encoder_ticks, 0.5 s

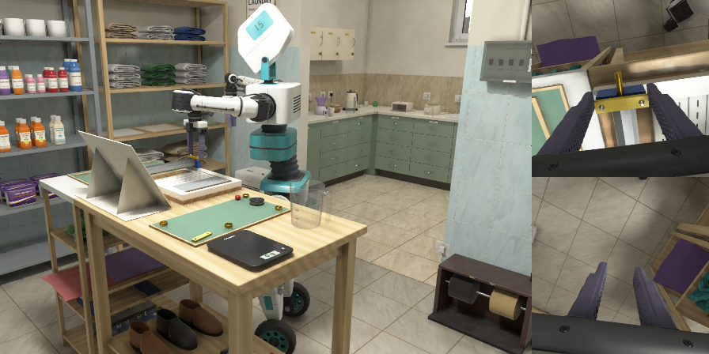R joints 99 76 -84 116 -81 103 -128, 378 -361 177, 0 -1 -100, 19 98 0, 38. L joints 98 34 -98 114 95 -85 138, 393 111 101, 1 0 -100, -86 51 0, 75. Torso joints 405. Base. Camera -470 2057 572, 25 -93 -26, -97 -26 1
3179,2908,1093,3364,1121,3217,590,38,3168,2439,937,3345,3126,1085,3624,75,405,0,0,2048

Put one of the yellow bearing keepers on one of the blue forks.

3179,2908,1093,3364,1121,3217,590,38,3156,2438,929,3345,3111,1095,3625,90,405,0,0,2048
